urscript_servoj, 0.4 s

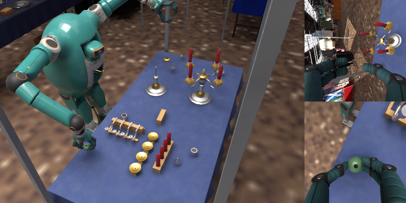R joints 64 92 -91 93 112 -58 -25, 346 -479 817, -10 18 -98, 87 50 0, 28, tips 0 -23 145, 12 22 147, -12 23 147. L joints 109 82 -74 119 -122 68 -108, 560 234 1274, 91 0 -42, -42 0 -91, 30, tips 0 24 129, 12 -23 131, -12 -23 131. Torso joints 487. Base. Camera 1022 -1123 1883, -31 69 -66, 92 40 -2
servoj([1.1196, 1.6024, -1.5811, 1.6166, 1.9557, -1.0114, -0.4445]) # right
rq_move(198) # right
set_thumb([0.000, -0.023, 0.145]) # right
set_index([0.012, 0.022, 0.147]) # right
set_middle([-0.012, 0.023, 0.147]) # right
servoj([1.9076, 1.4354, -1.2865, 2.0816, -2.1347, 1.1890, -1.8865]) # left
rq_move(194) # left
set_thumb([0.000, 0.024, 0.129]) # left
set_index([0.012, -0.023, 0.131]) # left
set_middle([-0.012, -0.023, 0.131]) # left
set_torso([0.487])
set_base([0.000, 0.000, 0.0000])

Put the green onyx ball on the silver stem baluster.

servoj([1.2012, 1.5993, -1.5415, 1.7541, 1.8904, -1.0710, -0.2467]) # right
rq_move(227) # right
set_thumb([0.000, 0.002, 0.134]) # right
set_index([0.012, 0.001, 0.139]) # right
set_middle([-0.012, 0.003, 0.140]) # right
set_thumb([0.000, 0.024, 0.130]) # left
set_base([0.000, 0.000, 0.0001])
